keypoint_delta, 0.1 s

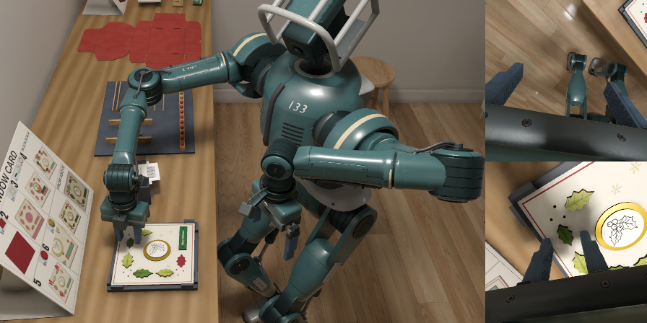R -253 1039 900, 0 100 0, 98 0 -19, 38. L 94 824 731, 0 100 0, -54 0 84, 110. Base. Camera 1084, 3 65 76, 100 -4 0

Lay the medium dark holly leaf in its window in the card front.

R496461527500500496502500504 L500500500 B500500500
